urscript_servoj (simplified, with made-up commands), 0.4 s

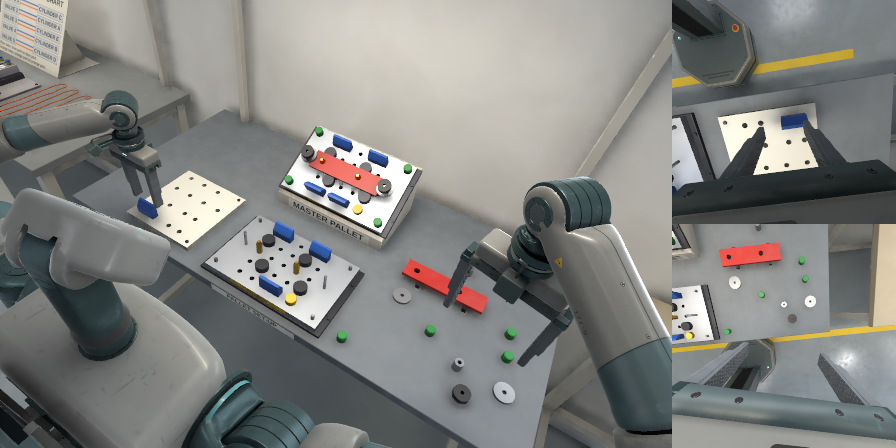R joints 149 69 -111 114 -57 112 -118, 402 -420 313, 0 0 -100, -25 -97 0, 128. L joints 89 82 -76 123 97 -101 -138, 433 461 94, 0 0 -100, 0 100 0, 70. Torso joints 623. Base. Camera -45 -347 867, 64 31 -71, 52 -85 9
right: servoj([2.5957, 1.2045, -1.9408, 1.9962, -0.9951, 1.9603, -2.0524])
right: rq_move(0)
left: servoj([1.5550, 1.4236, -1.3236, 2.1470, 1.6975, -1.7631, -2.4108])
left: rq_move(116)
set_torso([0.623])
set_base([0.000, 0.000, 0.0000])

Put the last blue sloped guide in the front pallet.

left: servoj([1.5235, 1.4611, -1.3332, 2.1173, 1.6598, -1.7360, -2.4836])
set_base([0.000, 0.000, -0.0002])
